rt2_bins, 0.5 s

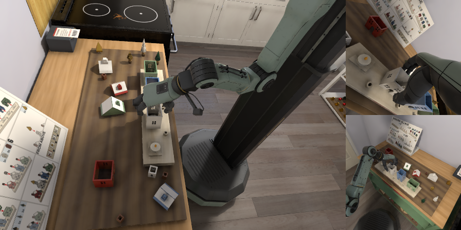R 511 -83 104, -11 -25 -96, 92 -40 0, 76, tips 19 8 149, 31 104 150, 8 103 150, -13 49 76. Base. Camera 765 324 695, -41 -47 -78, -86 49 15

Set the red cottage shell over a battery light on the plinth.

0 129 128 147 128 128 128 88 128 129 128 128 128 128 128 128 128 128 128 129 128 128 128
